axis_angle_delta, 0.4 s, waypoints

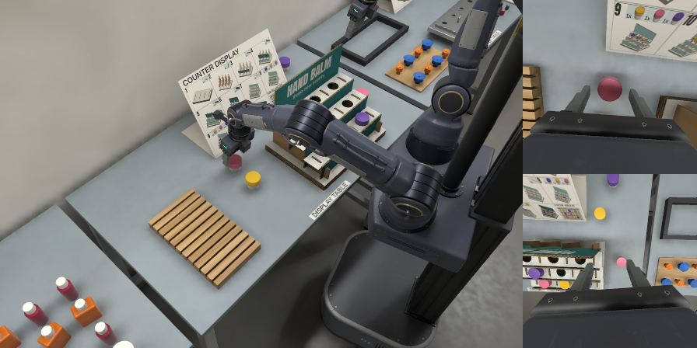R 435 -334 327, 19 -3 -98, -15 -99 0, 61. L 631 160 73, 20 -5 -98, -26 -97 0, 72. Base. Camera 97 983 1183, 29 -56 -78, -89 -46 0

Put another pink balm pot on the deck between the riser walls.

right position: 0.0 0.0 0.0; rotation: -0.14 -0.11 -0.98 0.1
left position: 0.1 0.0 -2.3; rotation: 0.65 -0.75 -0.04 0.4; gripper: 3.2
base: 0.0 0.0 0.0
